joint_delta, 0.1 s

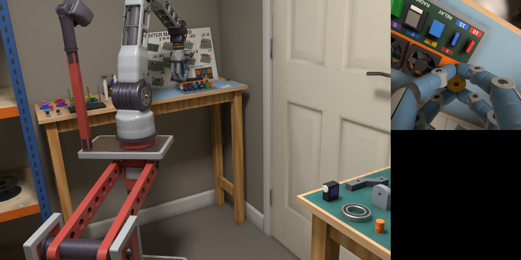R joints 12 15 109 0 56 -165, 793 -99 916, 0 -1 -100, -89 45 -1, 0, tips 18 -6 147, 18 8 147, -18 7 147, -18 -7 147. Torso joints 263. Base. Camera -1072 -509 1272, 93 18 -32, 17 -98 -6

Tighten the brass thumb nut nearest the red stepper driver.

R500501501499499673500t500507497i500490495m500490495r500510495 B500500500
